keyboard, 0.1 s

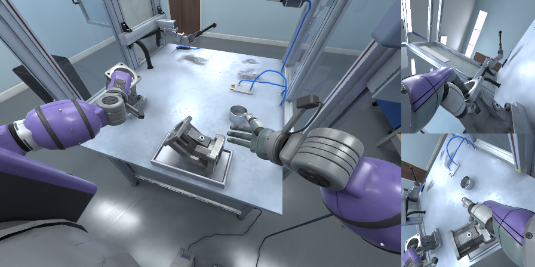R 63 304 268, -87 22 43, 45 71 54, 0, tips 64 95 80, 23 80 105, 5 84 111, -13 79 106. L -309 361 548, -43 61 67, -18 66 -73, 7, tips 18 -33 123, 17 -57 124, 5 -54 124, -13 -61 122. Camera 530, 0 77 64, 100 0 0

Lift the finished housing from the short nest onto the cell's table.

R> f1 L> d2 s1 x7
